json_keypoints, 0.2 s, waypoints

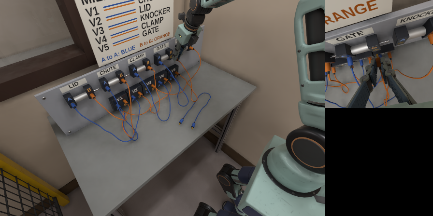R 626 -241 995, 42 -7 -91, -17 -98 0, 12. Camera 179 384 1420, 46 -51 -72, -77 -64 -4
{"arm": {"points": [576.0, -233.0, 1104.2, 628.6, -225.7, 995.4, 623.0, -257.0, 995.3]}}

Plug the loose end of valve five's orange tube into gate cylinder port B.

{"arm": {"points": [578.4, -233.7, 1104.4, 629.5, -232.0, 995.4, 626.0, -251.7, 995.3]}}
